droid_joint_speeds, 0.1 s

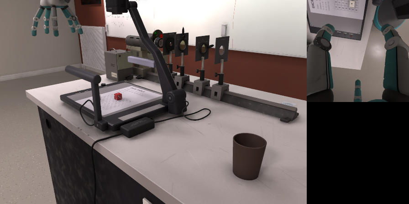R joints 17 24 96 0 61 -107, 585 -160 309, 0 0 -100, 0 100 0, 158, tips 0 -90 147, 85 -28 147, 53 73 147, -53 73 147, -85 -28 147. Torso joints 871. Camera -420 -603 379, 94 6 -35, 6 -100 -2

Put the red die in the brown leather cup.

[0.00, 0.00, 0.00, 0.00, 0.00, 0.00, 0.00, 0.000, 0.000, 0.000, 0.000, 0.000, 0.000, 0.000, 0.000, 0.000, 0.000, 0.000, 0.000, 0.000, 0.000, 0.000, 0.000]
